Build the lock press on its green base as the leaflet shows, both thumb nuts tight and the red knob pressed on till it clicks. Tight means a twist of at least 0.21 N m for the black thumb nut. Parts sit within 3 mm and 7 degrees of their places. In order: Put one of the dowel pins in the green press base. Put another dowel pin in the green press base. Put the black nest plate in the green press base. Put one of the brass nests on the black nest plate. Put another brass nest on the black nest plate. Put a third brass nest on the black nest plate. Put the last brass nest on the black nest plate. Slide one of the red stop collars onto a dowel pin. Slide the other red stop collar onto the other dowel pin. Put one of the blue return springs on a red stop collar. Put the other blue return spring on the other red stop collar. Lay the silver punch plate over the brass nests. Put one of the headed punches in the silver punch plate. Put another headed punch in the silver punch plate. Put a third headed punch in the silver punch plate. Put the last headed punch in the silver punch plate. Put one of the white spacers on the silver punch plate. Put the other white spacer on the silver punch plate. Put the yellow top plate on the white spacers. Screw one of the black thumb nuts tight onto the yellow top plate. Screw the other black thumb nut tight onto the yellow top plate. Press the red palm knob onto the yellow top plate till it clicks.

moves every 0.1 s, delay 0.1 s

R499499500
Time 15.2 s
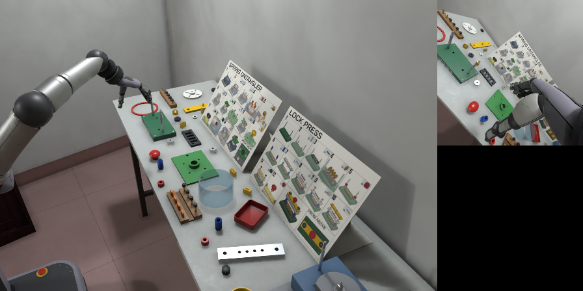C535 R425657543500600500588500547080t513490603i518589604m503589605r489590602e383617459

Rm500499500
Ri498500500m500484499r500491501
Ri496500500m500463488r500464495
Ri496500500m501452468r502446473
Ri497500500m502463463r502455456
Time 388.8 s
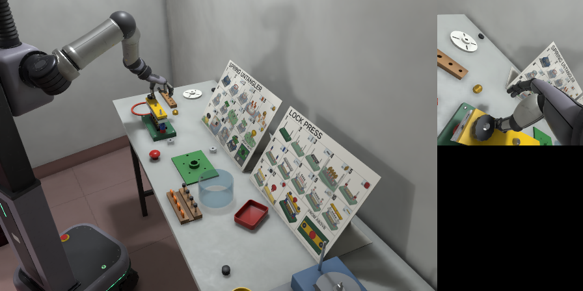C535 R435691622504600499599496516054t511509605i520575605m506576605r492534555e419596565

R487500501t503487499
R498499500500500500500t503485499
Rt504482499
Rt505480498
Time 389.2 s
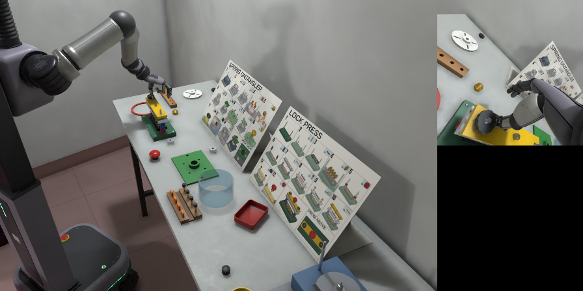C535 R434691622504600499599496516052t511510605i520575605m506576605r492534555e419596565

Rt505482497
Rt505483497
Rt505483497
R494499501t504487498i500499500m500498500
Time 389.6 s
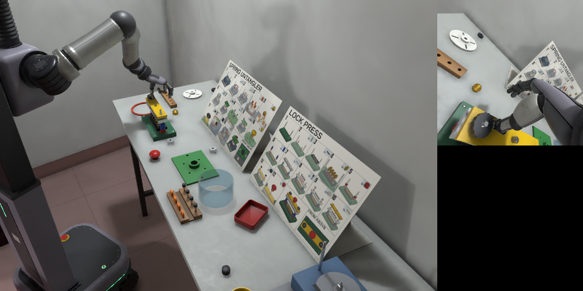C535 R435691622505600499599496516058t512504605i520575605m506576605r492534555e419596564

R494500498t501504500i500495500m500495500
R494501495t501507500
R490501491t500507500i500495500m500495500
R486500490t500500499i500495500m500495500
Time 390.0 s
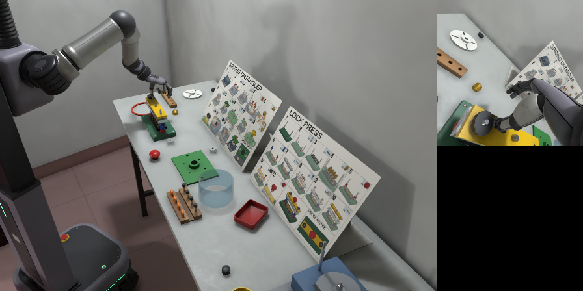C535 R434691621504600499599496516047t513511605i520570605m506571605r492534555e419596564

R481499492t500502500i500495500m500495500
R476499497t500503500i500498500m500498500
R475499505t500500501i500499500
R477499512t500507499i500496499m500496499
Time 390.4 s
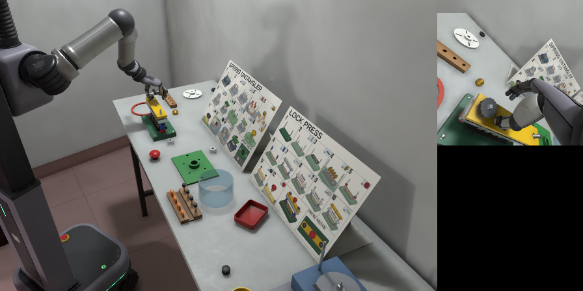C535 R428691619504600499599496516041t513512605i520567605m506567605r492534555e418594565

R483500515t500500499i500499500m500499500
R489501513t500500499
R494501509m500501501
hold
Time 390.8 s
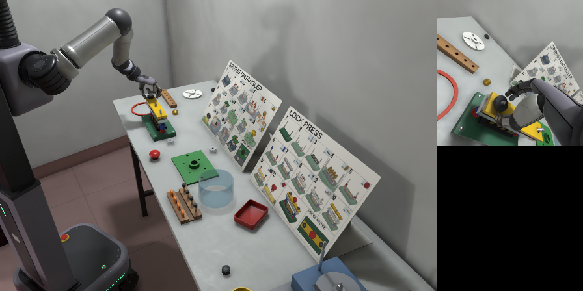C535 R423692623504600499599496516039t513514604i520565605m506566605r492534555e415596569

Rt500500501
hold
hold
R500500501
R500500502
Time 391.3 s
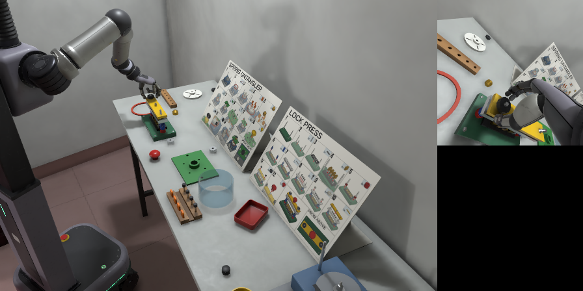C535 R423692624504600499599496516040t513513605i520566605m506566605r492534555e415596569

hold
hold
R499499500
hold
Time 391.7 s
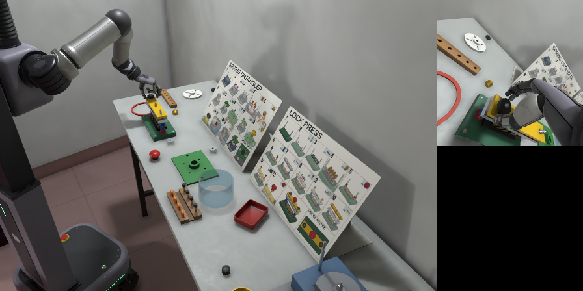C535 R423692624504600499599496516040t513513605i520566605m506566605r492534555e415596569

hold
hold
hold
R499499499
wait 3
Rt500505500i500496500m500495500
Ri500495500
Rt500505500i500495500m500495500
Rt500505500i500495500m500495500
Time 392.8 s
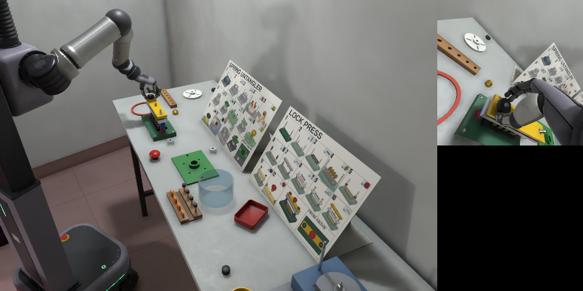C535 R423692624504600499599496516031t513517605i520561605m506561605r492534555e415596569

Rt500505500i500495500m500495500
Rt500500499i500495500m500495500
Ri500495500m500494500
Rt500502500i500499500m500499500
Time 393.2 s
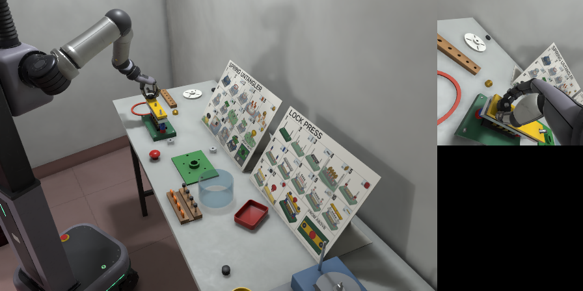C535 R423692624504600499599496516025t513518604i520557606m506556606r492534555e415596569

Rt501515497i499495498m500495498r500500499
Rt502526492i499490496m499491495r500500497
R499499500500501500500t503533487i498486495m499486493
R500499500500507500500i498485495
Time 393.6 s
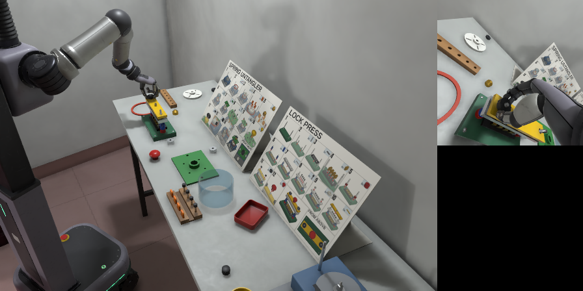C535 R423692624504600499599496516021t513521604i520556605m505555605r492534553e415596569

R500499500500515500500r500500498
R500499500500521500500m500488495r500500498
R500499500499524500500t504530488i498485495r500500498
R500499500499526500500
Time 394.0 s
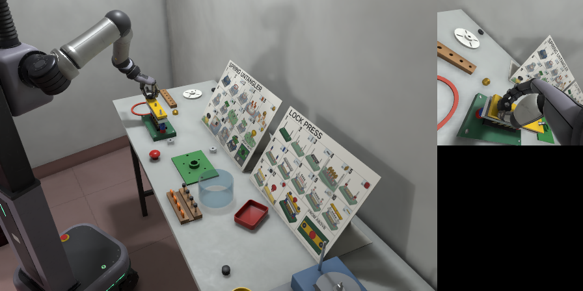C535 R423692624503600498600496494020t509522604i520555605m506555605r492534551e414598572

R500499500500526499500t507530488r500500498
R500499499500526499500
R500499499500525499500t511530487m499487494r500501498
R500499499500520500500
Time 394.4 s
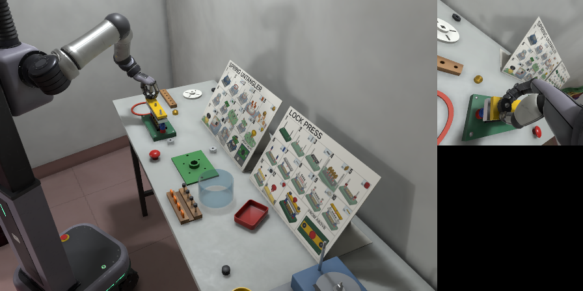C535 R423692624504600497595496470019t507522604i520554605m506555605r492534549e412602575

R500499499500516500500
R500499499500511500500t513530487r500501499
R500499499500510500500
R500499500500509500500
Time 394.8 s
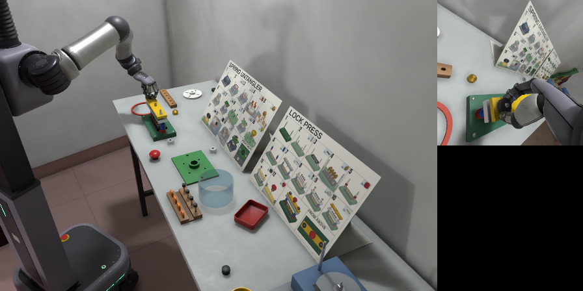C535 R423692624503600496589496455019t507523604i520554605m506555605r492535548e411604577

R500499500500509500500t514530487r500501499
R500499500500498500500
hold
Rt515530487i497486495
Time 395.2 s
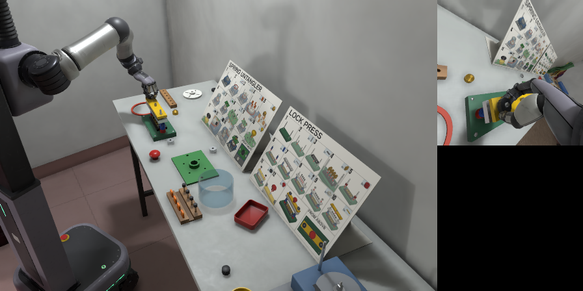C535 R423692624503600496589496454019t509523604i520555605m506555605r492536547e411604577

R500499500
hold
R500499500500502500500
R501499501500507499500
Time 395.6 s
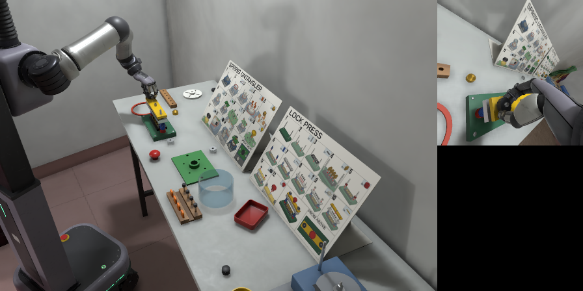C535 R423692624503600496589496455020t510522604i520555605m506554604r492536547e411604577

R502498501500513499500
R502498502501516499500
R502498502501518499500
R502499502501518499500t514531487
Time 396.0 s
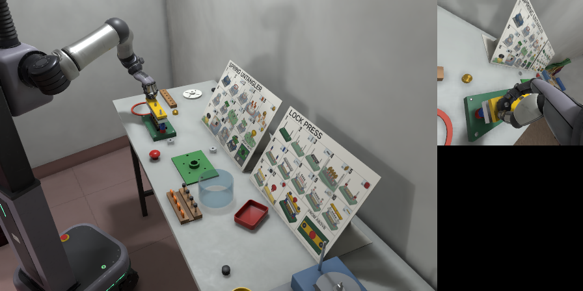C535 R423692624503600496580496441020t510522604i520555605m506554604r492536547e410606578

R502499501500517500500
R502499501500512500500
hold
hold
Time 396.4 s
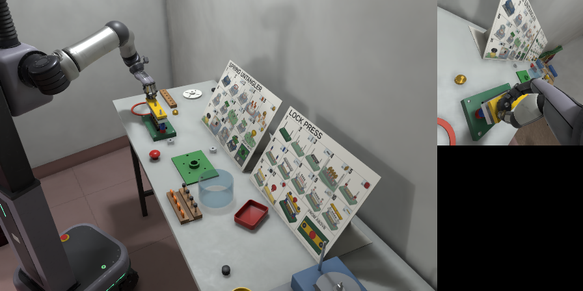C535 R423692624502600496573496432020t510522604i520555605m506554604r492536547e410609579

Rt515531486
hold
R500500500500500500500
hold
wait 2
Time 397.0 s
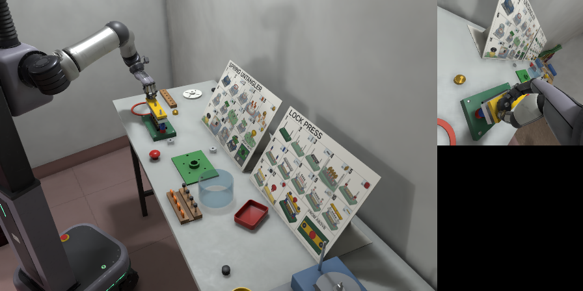C535 R423692624501600496573496432020t511522604i520555605m506554604r492536547e410609579

R500500500500500500500t516531486i498484495
hold
hold
hold
R501500501i497483493
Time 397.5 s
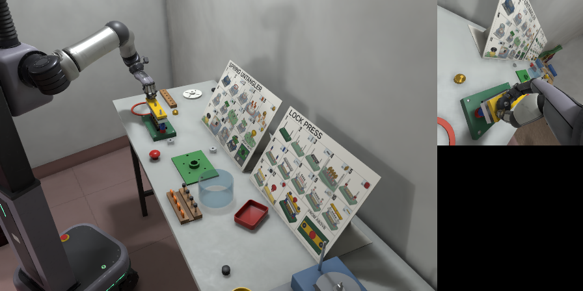C535 R423692623501600495573496432020t512522604i521556605m505554604r492536547e410609579

Rt508518495i498490497m499493498
Rt501502500i500499500m500499500
Rt500499500i500502500m500501500
Rt501498500i500503500m500503500
Rt502497500i500504500m500504500
Rt502494500i500507500m500508500r500499502
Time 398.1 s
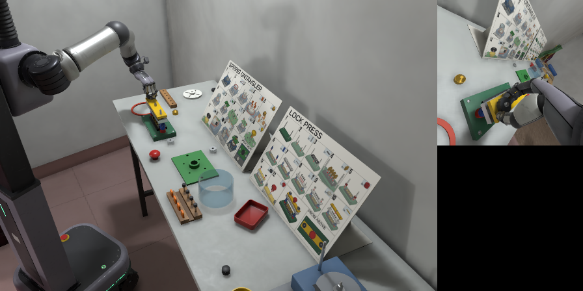C535 R423692624501600495573496432026t512519605i521558605m506557605r492536547e410609579

Rt501490499i499508500m500511500r500499504
Rt500493500m500508500r500499504
Rt500497500r500499505
Rr500499504
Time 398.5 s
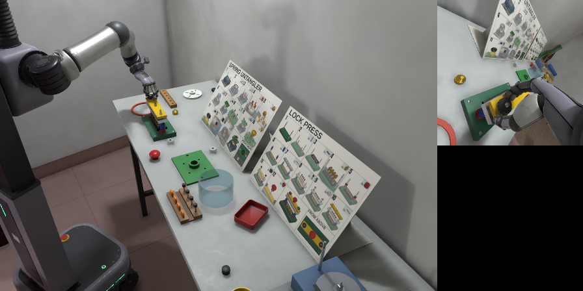C535 R423692624501600495573496432043t513511604i520566605m506567605r492535552e410609579

Rt500501500r500499504
hold
R499492500500501499500
R501479501
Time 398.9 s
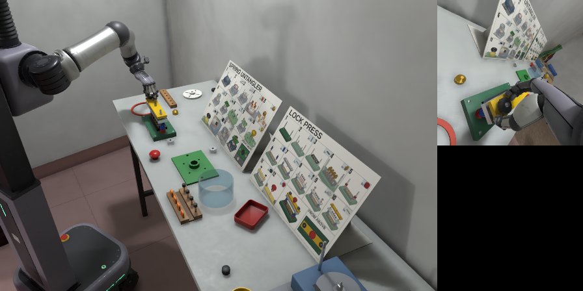C535 R423692624502600495573496432042t513512604i520566605m506567605r492534555e410609579

R507470501501499499500
R518471500501493500500
R529481499501487500500
R538493499501481501500
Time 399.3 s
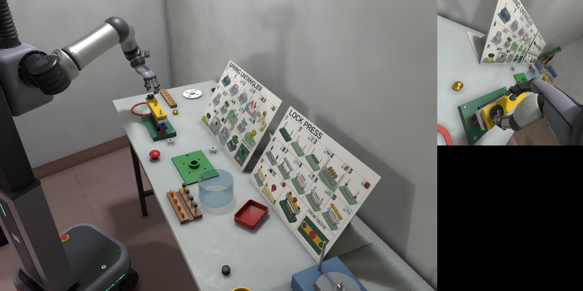C535 R428684624502600496576496435042t513512604i520566605m506567605r492534555e411603576

R543502499501478501500
R546507499501477501500
R546508499501478500500
R544508498501479500500
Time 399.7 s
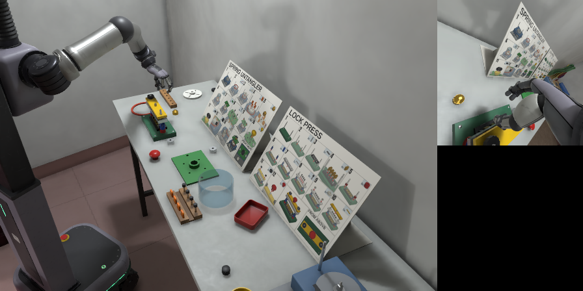C535 R442685624502600498590498456042t513512604i520566605m506567605r492534555e417603571

R536506499501482500500
R522504499
R510501499
hold
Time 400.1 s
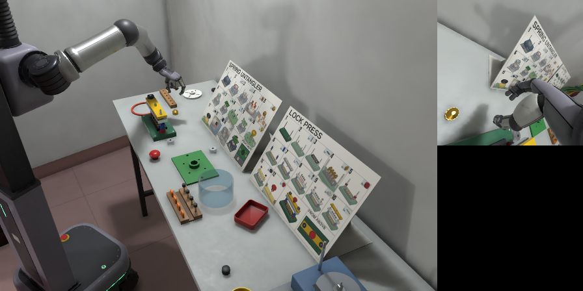C535 R451687624502600499595498470042t513512604i520566605m506567605r492534555e420604567

hold
hold
B502501500
B509504500
B520510500
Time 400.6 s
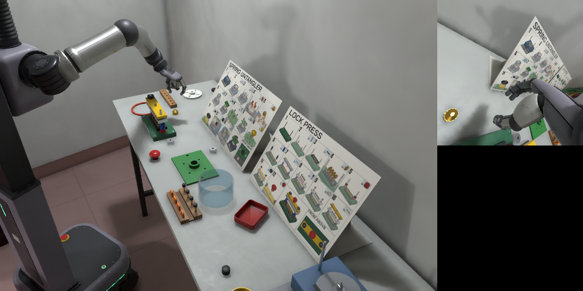C535 R452687624502600499595498470042t513512604i520566605m506567605r492534555e421604568

B531516500
B541520500
B550524500
B556527500
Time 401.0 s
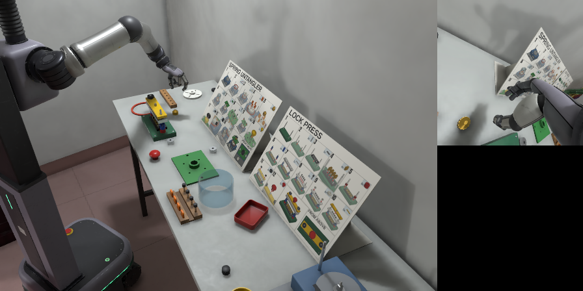C535 R454687642502600499595498470042t513512604i520566605m506567605r492534555e424604586

B560530500
R499500501 B562530500
B562530500
B559529501
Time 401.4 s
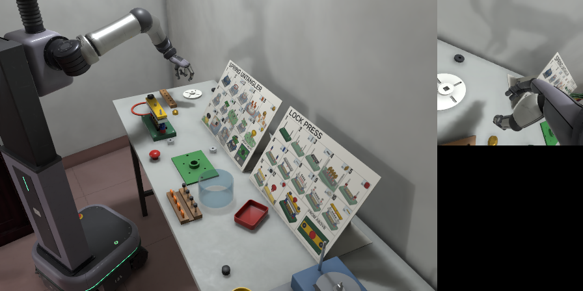C535 R459687670502600499595498470042t513512604i520566605m506567605r492534555e428604613

B553527501
B546523500
B538518500
B528513500
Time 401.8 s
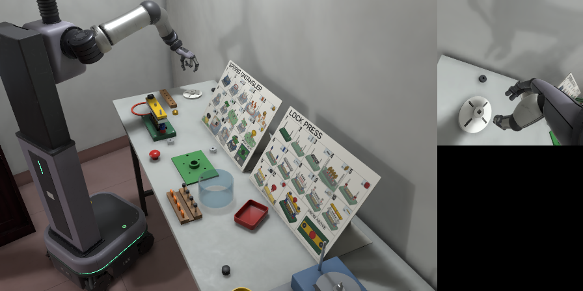C535 R462687690502600498595498470042t513512604i520566605m506567605r492534555e432604635

B516508500
hold
hold
hold
